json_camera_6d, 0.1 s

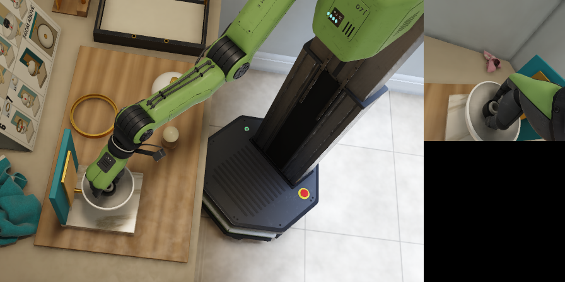R -259 115 1258, -15 40 90, -68 62 -39, 23, tips 14 20 125, 15 71 126, 6 45 69, -10 42 62. Base. Camera 1357, 15 -40 -90
{"arm": {"position": [-0.259, 0.115, 1.258], "rotation": [0.715, 0.675, -0.181, -0.683, 0.618, -0.390], "gripper": 0.023, "thumb": [0.014, 0.020, 0.125], "index": [0.015, 0.071, 0.126], "middle": [0.006, 0.045, 0.069], "ring": [-0.010, 0.042, 0.062]}, "base": [0.000, 0.000, 0.000]}

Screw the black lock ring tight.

{"arm": {"position": [-0.259, 0.114, 1.257], "rotation": [0.715, 0.675, -0.183, -0.683, 0.618, -0.388], "gripper": 0.028, "thumb": [0.013, 0.016, 0.125], "index": [0.017, 0.075, 0.126], "middle": [0.006, 0.045, 0.069], "ring": [-0.010, 0.042, 0.062]}, "base": [0.000, 0.000, 0.000]}
